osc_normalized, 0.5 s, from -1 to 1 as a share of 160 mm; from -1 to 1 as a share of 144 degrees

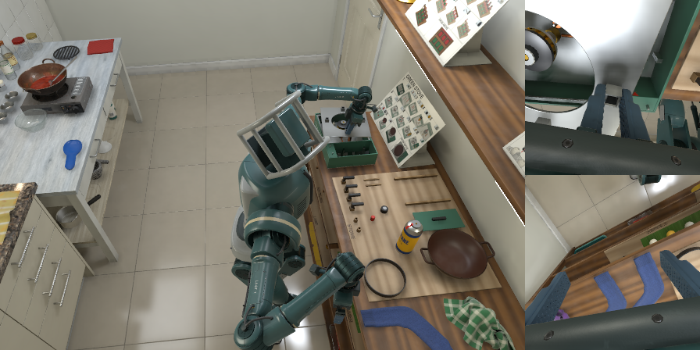R 271 -365 297, 0 0 -100, 0 100 0, 110. L 306 548 164, -20 -5 -98, 13 -99 2, 18. Base. Camera 139 -852 1390, -12 65 -75, 99 16 -1

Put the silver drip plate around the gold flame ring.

[0.000, 0.000, 0.000, 0.000, 0.000, 0.000, -1.00, 0.035, 0.139, -0.291, 0.000, 0.002, 0.038, 0.83, 0.000, 0.000, 0.000]
